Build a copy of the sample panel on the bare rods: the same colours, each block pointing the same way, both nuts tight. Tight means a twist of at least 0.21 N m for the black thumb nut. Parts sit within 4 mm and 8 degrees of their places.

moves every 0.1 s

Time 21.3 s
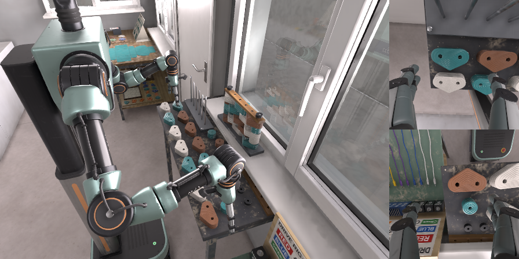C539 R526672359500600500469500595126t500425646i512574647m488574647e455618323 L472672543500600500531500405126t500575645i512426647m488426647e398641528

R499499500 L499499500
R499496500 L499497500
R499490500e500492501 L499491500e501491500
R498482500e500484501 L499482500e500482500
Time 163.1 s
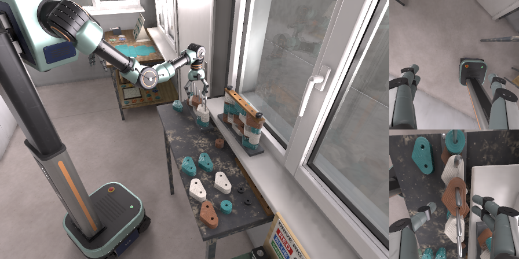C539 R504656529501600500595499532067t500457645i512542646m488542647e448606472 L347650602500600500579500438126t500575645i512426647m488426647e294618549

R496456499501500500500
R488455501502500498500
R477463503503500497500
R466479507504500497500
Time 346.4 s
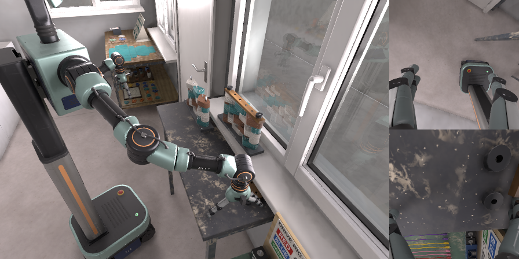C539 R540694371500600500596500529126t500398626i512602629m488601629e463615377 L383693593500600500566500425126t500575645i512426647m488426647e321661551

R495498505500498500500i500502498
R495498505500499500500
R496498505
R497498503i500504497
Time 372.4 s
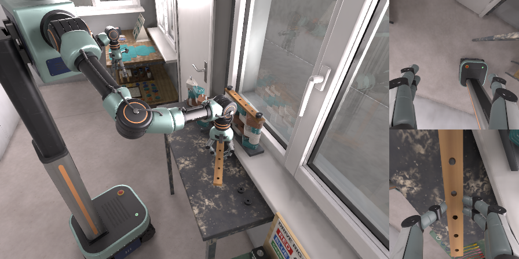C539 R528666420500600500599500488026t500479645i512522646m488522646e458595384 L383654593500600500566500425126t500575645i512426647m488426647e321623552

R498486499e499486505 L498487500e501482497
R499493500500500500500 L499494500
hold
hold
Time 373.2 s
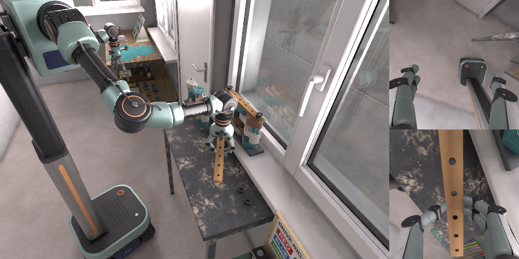C539 R528663420500600500599500488026t500479645i512522646m488522646e457592385 L383651593500600500566500425126t500575645i512426647m488426647e321619551

R499488502500496499500
R500483504500494499500
R501478507500493499500
R502472511500491498500
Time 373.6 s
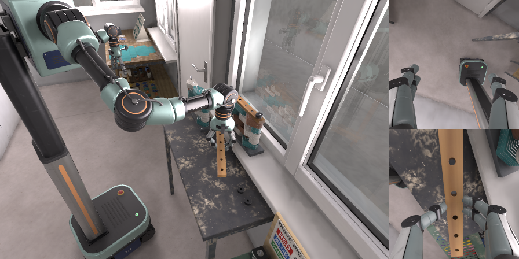C539 R529657421501600500600499496026t500479645i512522646m488522646e459589383 L383651593500600500566500425126t500575645i512426647m488426647e321619551

R503469516501489498500
R503468523501487498500
R502469530500486497500
R502473536500486497500
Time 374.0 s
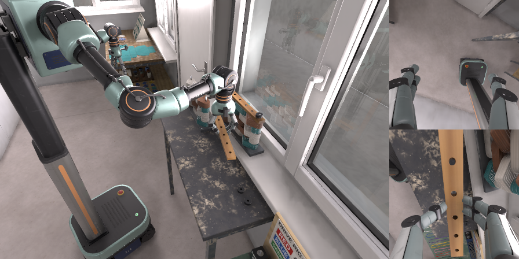C539 R530644431505600502599495514026t500479645i512522646m488522646e461588386 L383651593500600500566500425126t500575645i512426647m488426647e321619551

R502479540500488497500
R499484543500490497500
R495488545500493498500
R493492545500495499500
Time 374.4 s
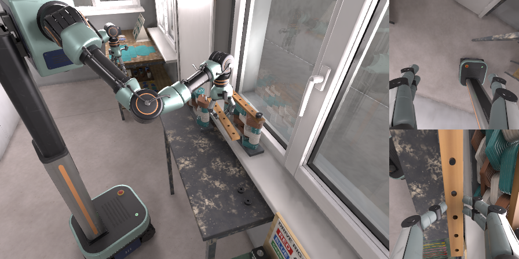C539 R531638448508600503596492528026t500479645i512522646m488522646e464597401 L383651593500600500566500425126t500575645i512426647m488426647e321619551

R490496544500497499500
R488497543
R487498544
R487499544
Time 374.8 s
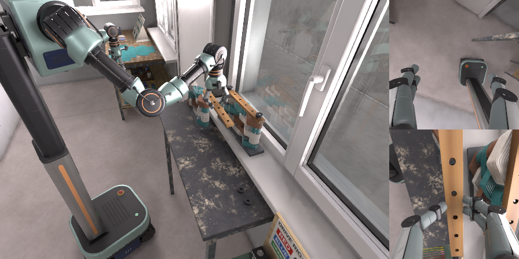C539 R526637469508600503595491531026t500479645i512522646m488522646e462605419 L383651593500600500566500425126t500575645i512426647m488426647e321619551

R487500543
R487500542
R486500541
R486500542
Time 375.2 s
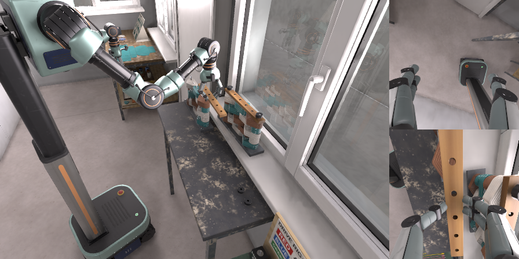C539 R520637488508600503595491531026t500479645i512522646m488522646e458608438 L383651593500600500566500425126t500575645i512426647m488426647e320619551

R486500542500500501500
R485499543500500502500
R484499544499500502500
R483500544499500502500
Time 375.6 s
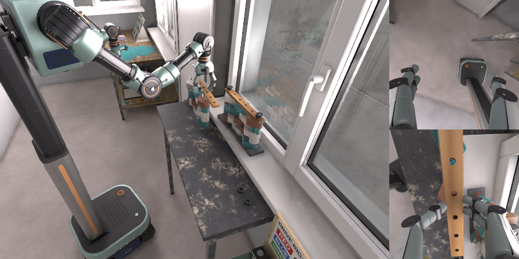C539 R514638506506600501595494531026t500479645i512522646m488522646e453607456 L383651593500600500566500425126t500575645i512426647m488426647e320619551

R483500543500500502500
R485501539500500503500
R488501533
R490500527499500502500
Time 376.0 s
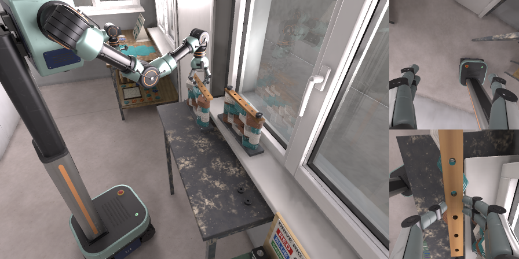C539 R508639523502600501595498531026t500479645i512522646m488522646e450601469 L383651594500600500566500425126t500575645i512426647m488426647e320619551

R492499521
R494499515500500501500
R496499510
R498498504501500501500
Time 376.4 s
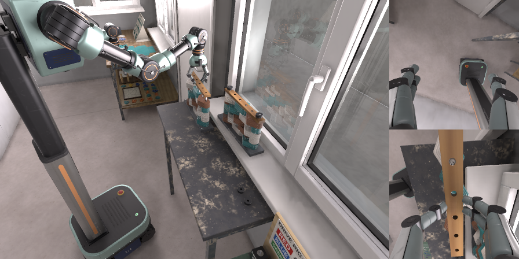C539 R506639529500600500595500531026t500479645i512522646m488522646e450597475 L383651593500600500566500425126t500575645i512426647m488426647e320619551

hold
hold
hold
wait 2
R500500498
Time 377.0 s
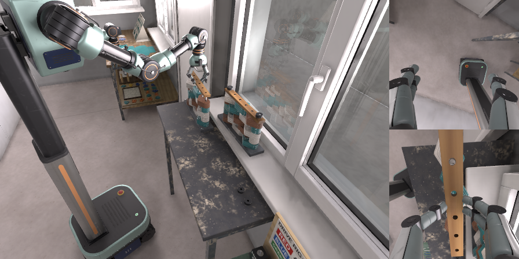C539 R506639529500600500595500531026t500479645i512522646m488522646e450597475 L383651593500600500566500425126t500575645i512426647m488426647e320619551

Rt500524490m500478492
R500499498
hold
hold
R499500498
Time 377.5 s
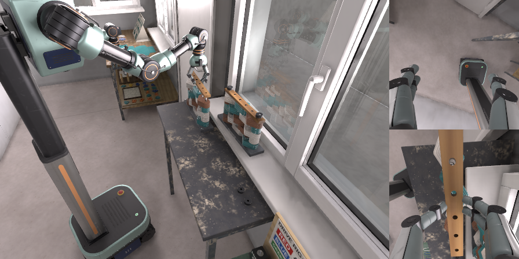C539 R506639529500600500595500531026t500479645i512522646m488522646e450597475 L383651593500600500566500425126t500575645i512426647m488426647e320619551

R499500498499499500500
R499501498
R498500498
R498500498
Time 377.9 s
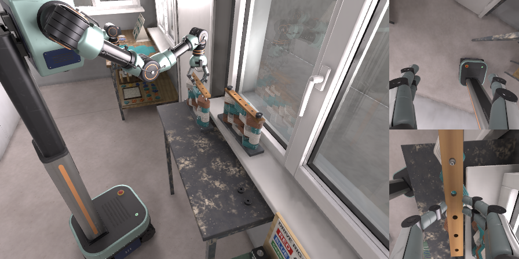C539 R506640529500600499595501532026t500479645i512522646m488521646e450597475 L383651593500600500566500425126t500575645i512426647m488426647e320619551

hold
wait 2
R500500499500499500500
R500501499
R499503499
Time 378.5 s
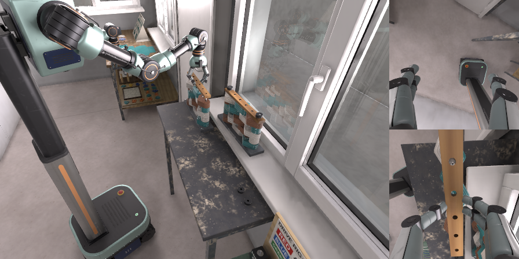C539 R506640529500600499595501533026t500479645i512522646m488521646e450597475 L383651593500600500566500425126t500575645i512426647m488426647e320619551

R499505499
R499506498
R500505498
R500504498
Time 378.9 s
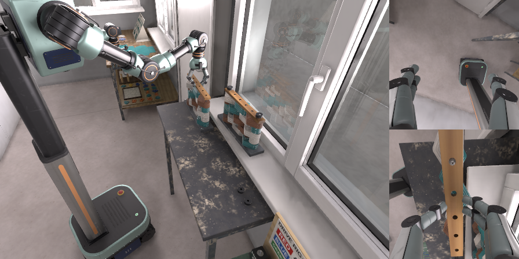C539 R506643529500600499595501533026t500479645i512522646m488521646e450598474 L383651593500600500566500425126t500575645i512426647m488426647e320619551

R499504498
R499505498
R499504499
R499504499
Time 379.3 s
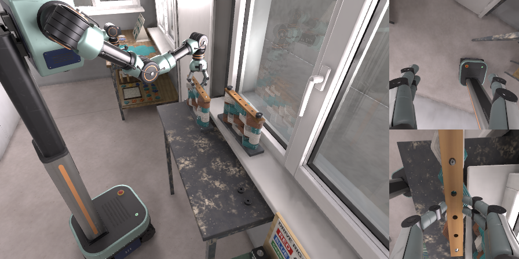C539 R506645528499600499595501533026t500479645i512522646m488521646e449598474 L383651593500600500566500425126t500575645i512426647m488426647e320619551

R499504499
R499505498
R499504498
R499503498
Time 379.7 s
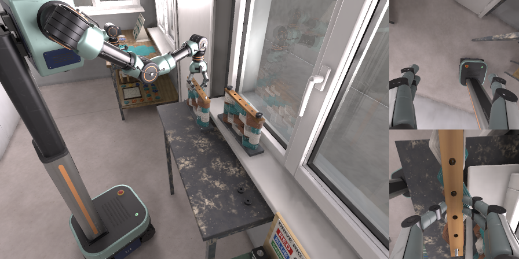C539 R506648528500600499595501533026t500479645i512522646m488521646e449599474 L383651593500600500566500425126t500575645i512426647m488426647e320619551

hold
hold
Rt500517494i500485496m500485495
Rt500505499i500496499m500495499
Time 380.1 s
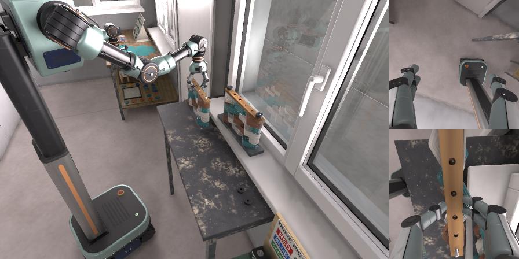C539 R506648528500600499595500533026t500479645i512522646m488521646e449599474 L382651593500600500566500425126t500575645i512426647m488426647e320619551

Rt500499500i500501500m500501500
Rt500498500i500502500m500502500
Rt500497500i500503500m500503500
Rt500496500i500504500m500504500
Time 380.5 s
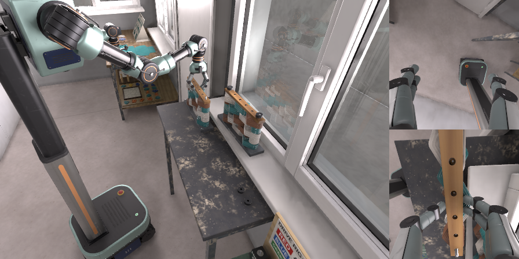C539 R506648528500600499595501533031t500476645i512524646m488524646e449599474 L383651593500600500566500425126t500575645i512426647m488426647e320619551

Rt500492500i500510500m500509500
Rt500493500i500511500m500510500
Ri500510500m500510500
Ri500507500
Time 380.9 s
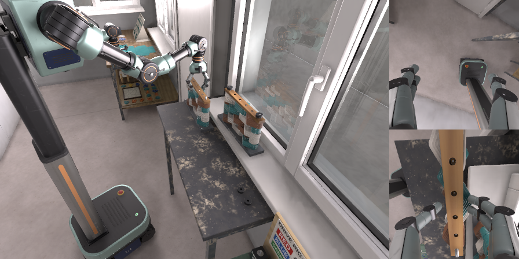C539 R506648528500600499595501533049t500468646i512535646m488534646e449599474 L382651593500600500566500425126t500575645i512426647m488426647e320619551

Rt500499500
Ri500502501
Ri500500501
Ri500499501m500500501
Rm500497501
R500498498i500498500m500496500
R500493497i500498500m500496500
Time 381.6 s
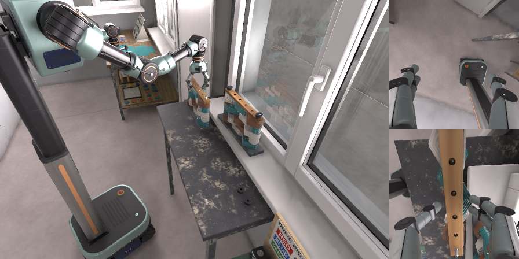C539 R506648528500600499595500533051t500467646i512536647m488534647e449599474 L383651593500600500566500425126t500575645i512426647m488426647e320619551

R502486495i500497500
R503480489501501499500i500497500
R505479481501501498500
R509483471501502497500
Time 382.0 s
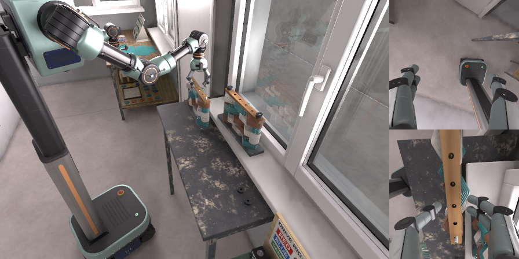C539 R507642526501600500595499532048t500467646i512533647m488532647e450600471 L383651594500600500566500425126t500575645i512426647m488426647e320619551

R512488463501502497500
R515494454501502497500
R516497450501503497500
R516498448501504498500
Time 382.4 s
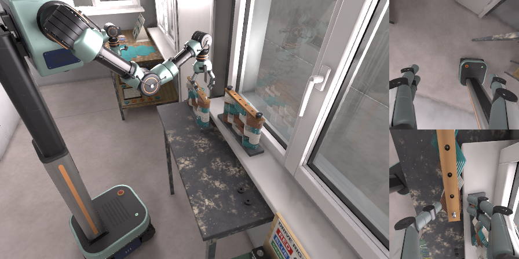C539 R514638507506600502596494528048t500467646i512532647m488532647e452606458 L383651593500600500566500425126t500575645i512426647m488426647e320619551

R516499449501506499500
R515500450501507499500
R514501450501509500500
R513501449501510500500
